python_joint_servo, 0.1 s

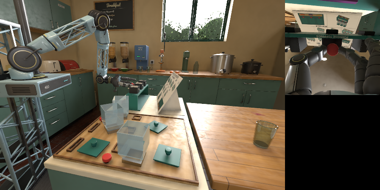R joints -32 54 24 123 59 -93 -104, 629 352 157, 96 -20 -18, 21 98 1, 28, tips 0 -26 175, 30 94 176, 0 25 177, -30 94 176. Torso joints 495. Base. Camera 651 -780 394, 7 96 -28, 100 -7 1
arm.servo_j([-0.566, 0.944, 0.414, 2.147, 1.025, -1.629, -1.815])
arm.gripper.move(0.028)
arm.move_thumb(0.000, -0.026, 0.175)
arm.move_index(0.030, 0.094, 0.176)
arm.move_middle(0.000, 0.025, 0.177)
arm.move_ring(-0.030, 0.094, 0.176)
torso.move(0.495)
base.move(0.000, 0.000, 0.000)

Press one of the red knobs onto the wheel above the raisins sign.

arm.servo_j([-0.565, 0.942, 0.414, 2.148, 1.024, -1.627, -1.816])
arm.gripper.move(0.013)
arm.move_thumb(0.000, -0.001, 0.164)
arm.move_middle(0.000, -0.014, 0.158)
arm.move_ring(-0.030, 0.095, 0.176)
